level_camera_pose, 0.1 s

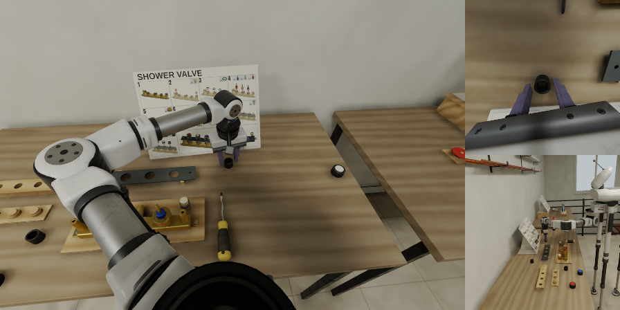R -14 530 472, 0 100 0, -95 0 -30, 43. Base. Head -6 47. Camera 561, 0 73 68, 100 0 0
R496633368500600500405500470043 B500500500 E500500

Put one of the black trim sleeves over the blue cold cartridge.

R496635368500600500405500470043
